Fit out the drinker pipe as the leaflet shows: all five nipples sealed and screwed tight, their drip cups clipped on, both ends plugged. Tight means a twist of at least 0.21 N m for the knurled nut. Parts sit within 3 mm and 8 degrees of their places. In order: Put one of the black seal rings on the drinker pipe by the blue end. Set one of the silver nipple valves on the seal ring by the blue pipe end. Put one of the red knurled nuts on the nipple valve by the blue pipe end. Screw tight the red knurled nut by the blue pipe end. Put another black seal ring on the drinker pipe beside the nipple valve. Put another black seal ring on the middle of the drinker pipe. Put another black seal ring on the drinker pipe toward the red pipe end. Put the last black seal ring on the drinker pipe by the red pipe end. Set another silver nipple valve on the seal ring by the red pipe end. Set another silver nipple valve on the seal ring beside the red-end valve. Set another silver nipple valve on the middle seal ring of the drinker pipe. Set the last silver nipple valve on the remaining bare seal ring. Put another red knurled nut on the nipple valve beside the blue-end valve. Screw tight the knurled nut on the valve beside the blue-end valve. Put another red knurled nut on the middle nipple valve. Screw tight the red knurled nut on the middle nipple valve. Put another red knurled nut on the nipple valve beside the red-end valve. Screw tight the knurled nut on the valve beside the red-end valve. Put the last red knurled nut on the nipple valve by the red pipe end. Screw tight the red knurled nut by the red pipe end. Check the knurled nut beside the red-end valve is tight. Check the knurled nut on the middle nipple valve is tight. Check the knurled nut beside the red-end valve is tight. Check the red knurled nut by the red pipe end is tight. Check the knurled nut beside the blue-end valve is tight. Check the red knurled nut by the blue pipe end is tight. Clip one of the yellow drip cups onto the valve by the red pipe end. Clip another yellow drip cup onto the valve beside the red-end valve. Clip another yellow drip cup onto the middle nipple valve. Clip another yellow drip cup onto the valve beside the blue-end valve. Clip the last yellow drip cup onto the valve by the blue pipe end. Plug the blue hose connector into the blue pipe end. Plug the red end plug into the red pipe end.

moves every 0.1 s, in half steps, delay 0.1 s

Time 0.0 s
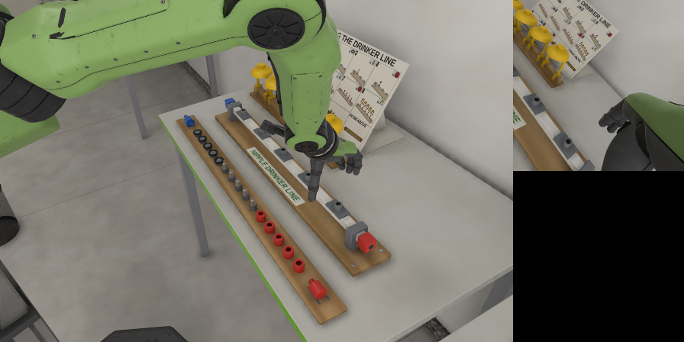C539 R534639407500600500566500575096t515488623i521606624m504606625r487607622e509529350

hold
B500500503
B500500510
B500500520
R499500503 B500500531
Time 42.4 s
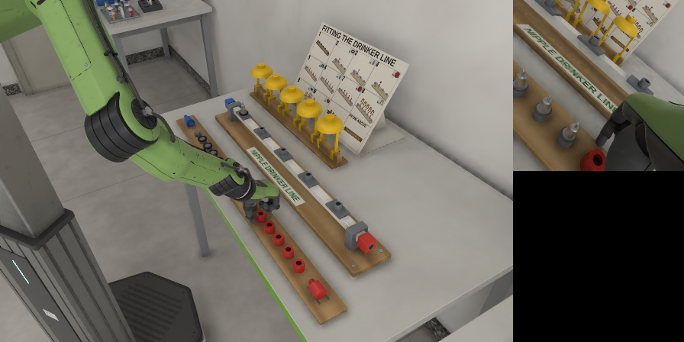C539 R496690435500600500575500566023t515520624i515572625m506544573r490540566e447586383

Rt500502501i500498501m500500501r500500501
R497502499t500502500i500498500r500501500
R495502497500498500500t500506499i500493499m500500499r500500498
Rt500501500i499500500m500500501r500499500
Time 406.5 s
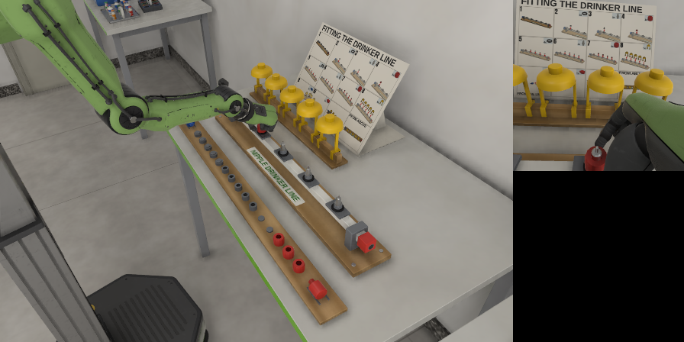C539 R497673511490588546598500520019t514523624i515570625m506544568r490540560e426608436

R499498504479478494500m500500502
R500498506477474494500m500500502
R499498504479474492500m500500502r500500501
R499498504481472491500m500500502
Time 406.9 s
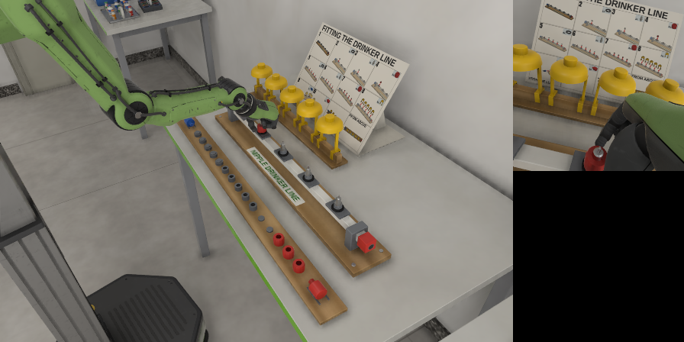C539 R497673511488594532593500535020t515523624i515571625m506544571r490541565e428606438

R499498503481472491500m500500502
R499498504481472491500m500500502
R499498504482472489500m500500502
R497502503484472488500
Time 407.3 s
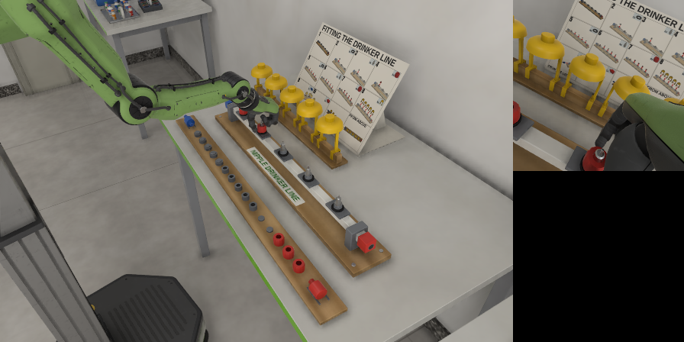C539 R497672511489598516585500553019t515523624i515571625m506543573r490540566e431605441

R497500503484472488500
R499500503484470488500
R499498503485470486500
R497500503487472485500
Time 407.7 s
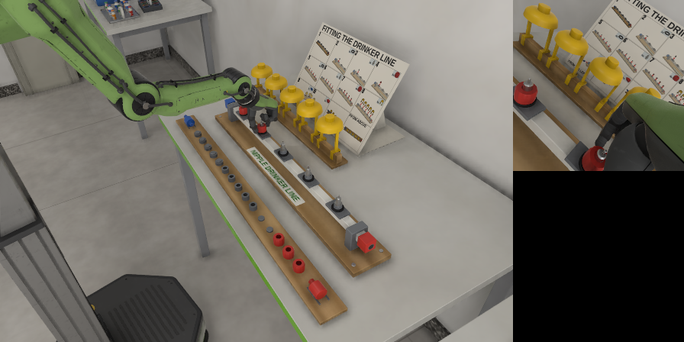C539 R497673511496600503572501570019t515523624i515571625m506543574r490540566e432604443

R497500503487472485500
R497500503487472485500
R497500503489472485500
R494500502490472482500
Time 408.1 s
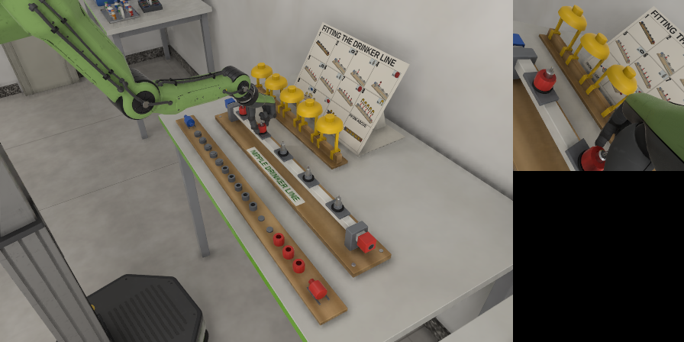C539 R497672511507600494556501583019t515523624i515571625m506543574r490540566e431604444

R494502502490472482500
R496502499490472480500
R496502501492472480500
R496500501492474480500
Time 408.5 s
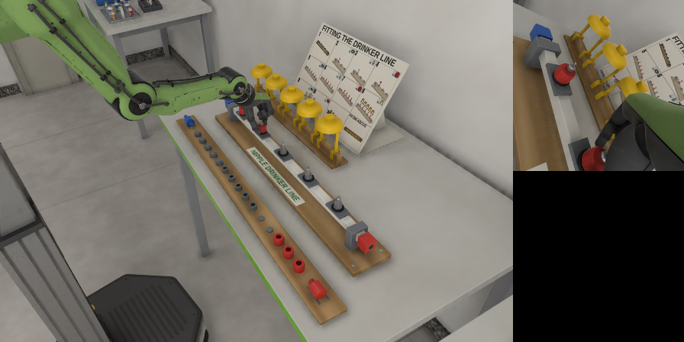C539 R497673511522597490538500592019t515523624i515571625m506543574r490540566e429604444

R494500500494476479500
R494502500493476477500
R493504498495478476500
R497502499496482480500
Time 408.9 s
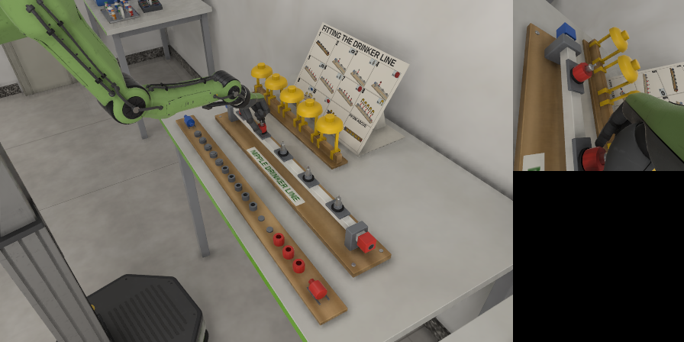C539 R496673512539592491522500598019t515523624i515571625m506543574r490540566e426605443

R497502499498490488500
hold
hold
hold
Rt501504500i500495500
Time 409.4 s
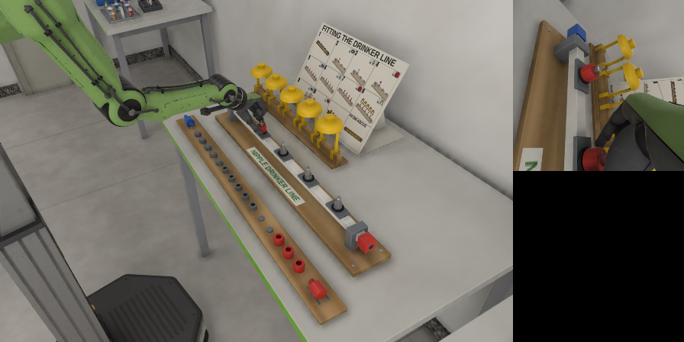C539 R496673512546588493516500599019t515523624i515571625m506543574r490540566e424606442

hold
Ri500495500
Rt500503500i500495500
Ri500497500
Ri500495499
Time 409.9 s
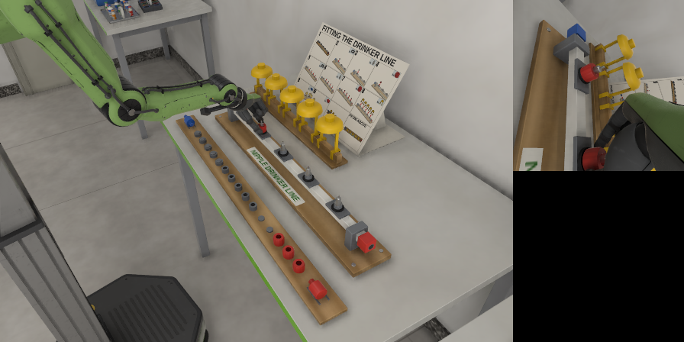C539 R496673512546589493516500599013t515527624i515566626m506543574r490540566e424606442

Rt501512497i502486496m500500498r500500498
Rt502521493i504478491m500500497r500500497
R502500499501504504500t502524492i504476490m500500497r500500497
R502498499502510512500t502524492i504475491m500500497r500500497
R502498499503514518500i504476491m500500497r500500497
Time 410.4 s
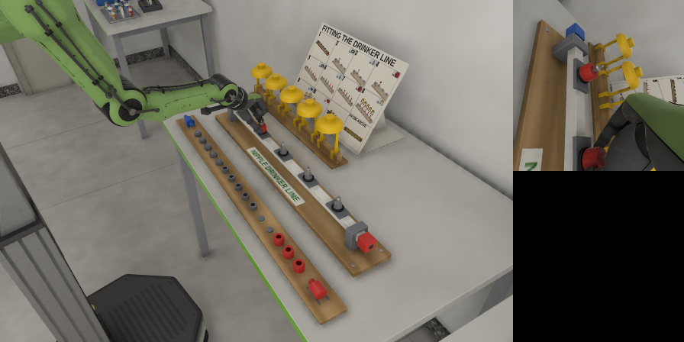C539 R496673512544589492517500598010t515528624i515564625m506544571r490540563e424606442

R504498499505520522500m500500497r500500497
R502498499505522524500m500500497r500501497
R502498499507524523500
R502498499506524521500t504524491m500500497r500501498
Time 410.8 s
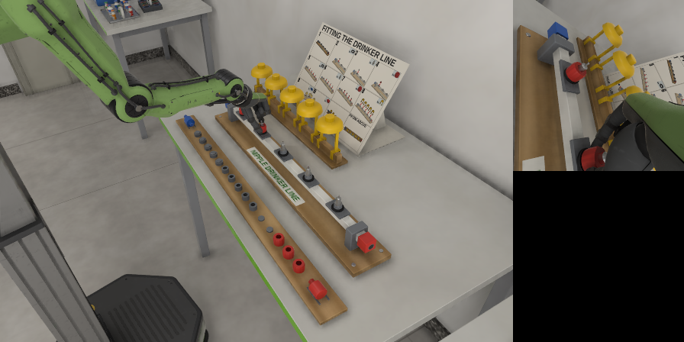C539 R497673512529595490531500595010t514528624i519563625m506544567r490541559e427605443

R502498499508526519500
R504498499508526519500t507525491m500500497r500501498
R504498499508526519500
R504498499510526518500t509524491i500476490m500501498r500501499
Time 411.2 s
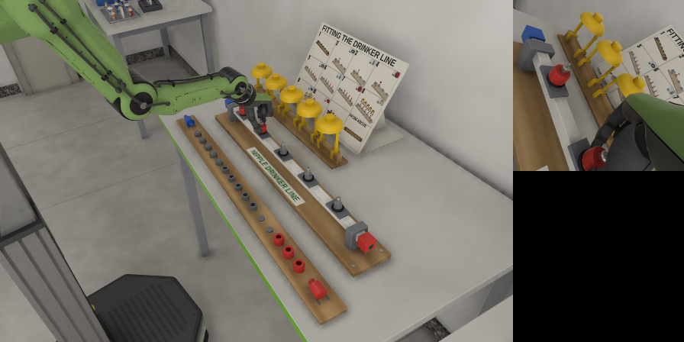C539 R497673512514599492548500588010t512529624i520563625m506544564r490542556e430604444

R504498499511528515500
R503498497511528515500
R503498497511528515500t507525491i504477491
R501498497512526513500
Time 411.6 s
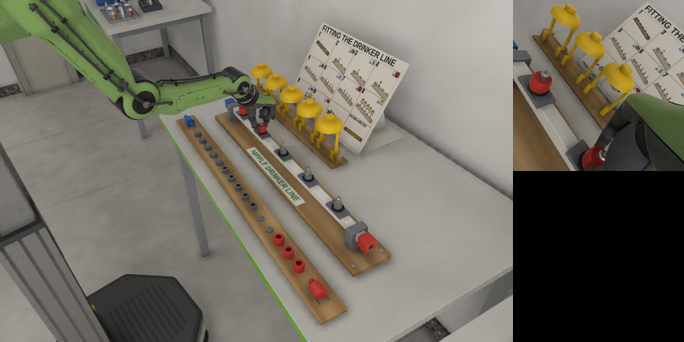C539 R497673511502600498564500577011t517529624i515564625m507545563r490543556e432604444

R501498497512526513500
R500498500514528512500
R498498501514528512500
R498498501516526512500
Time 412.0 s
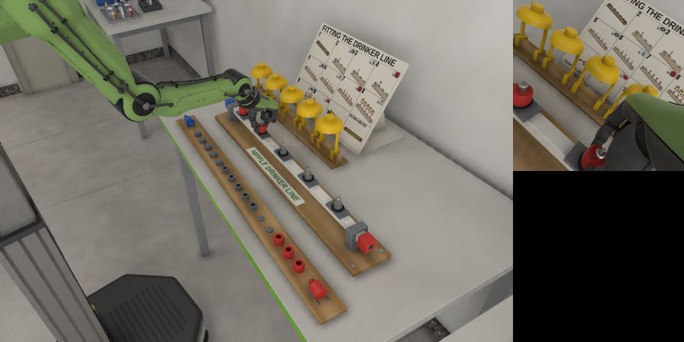C539 R497673511493599508578500563010t516529624i520564626m507545563r490543556e432604443

R500500500516526510500i500475490
R499498498518526509500
R499498498518528509500
R500498500519526509500t508524492
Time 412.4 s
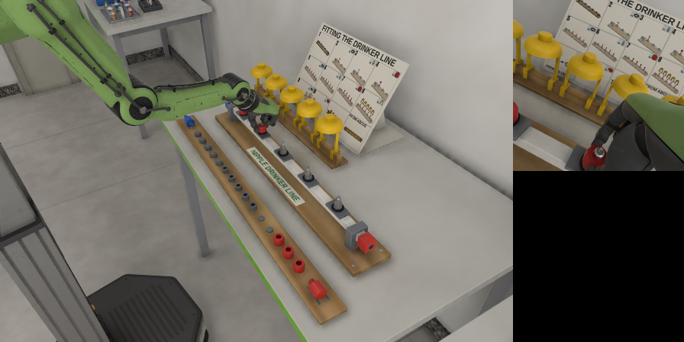C539 R497673511488597521588500547010t515529624i519564626m507545563r490543556e431605441

R500498500519526509500
R499498498521526506500
R499498498521524506500
R497498499520522504500t508525491i500476490
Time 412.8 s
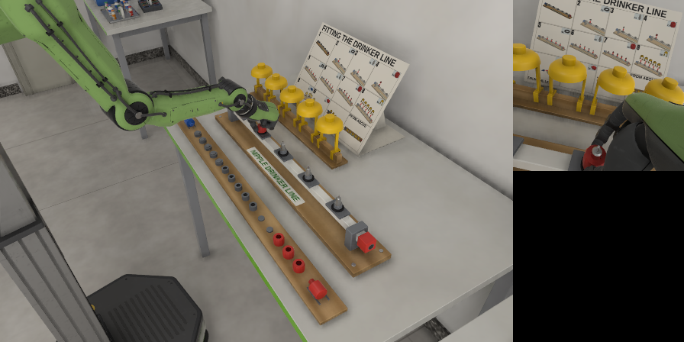C539 R497673511488593536595500531010t516529624i519564626m507545563r490543556e429607438

R498498501518518505500
R498498501513512502500
R498498501507506502500i504478491
hold
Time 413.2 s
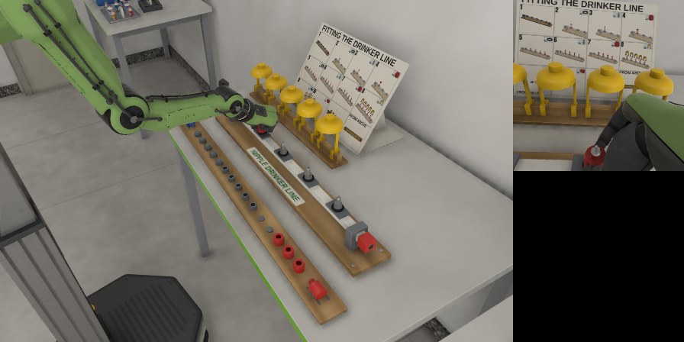C539 R497673511490588547598500520011t519529624i515564625m507545562r490543556e426608436

hold
Rt504525491
Rt502513497i502488497
Rt501500500i500500501
Rt500499500i500501500
R498498501t500498500i500502500
